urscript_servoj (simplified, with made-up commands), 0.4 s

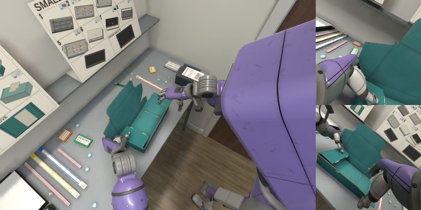R joints 45 37 -14 133 36 -91 21, 468 -178 986, 14 1 -99, 94 30 14, 84, tips 15 -3 125, 21 96 126, 4 96 125, -12 97 122. L joints 48 25 -33 105 17 -58 98, 590 58 912, 35 -74 -58, -82 -54 20, 78, tips 14 3 124, 21 -90 125, 4 -90 125, -12 -91 121. Torso joints 448. Base. Camera 253 192 1620, 34 -44 -83, -79 -62 0
right: servoj([0.7809, 0.6489, -0.2416, 2.3231, 0.6227, -1.5888, 0.3614])
right: rq_move(32)
right: set_thumb([0.015, -0.003, 0.125])
right: set_index([0.021, 0.096, 0.126])
right: set_middle([0.004, 0.096, 0.125])
right: set_ring([-0.012, 0.097, 0.122])
left: servoj([0.8415, 0.4422, -0.5770, 1.8263, 0.3009, -1.0126, 1.7175])
left: rq_move(47)
left: set_thumb([0.014, 0.003, 0.124])
left: set_index([0.021, -0.090, 0.125])
left: set_middle([0.004, -0.090, 0.125])
left: set_ring([-0.012, -0.091, 0.121])
set_torso([0.448])
set_base([0.000, 0.000, 0.0000])

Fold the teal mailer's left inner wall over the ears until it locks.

right: servoj([0.7807, 0.6479, -0.2427, 2.3207, 0.6220, -1.5887, 0.3617])
left: servoj([0.9175, 0.3648, -0.6212, 1.8460, 0.1706, -1.3604, 1.8282])
left: rq_move(61)
left: set_thumb([0.014, -0.003, 0.124])
left: set_index([0.021, -0.089, 0.125])
left: set_middle([0.004, -0.089, 0.125])
left: set_ring([-0.013, -0.089, 0.121])
set_base([0.000, 0.000, -0.0001])
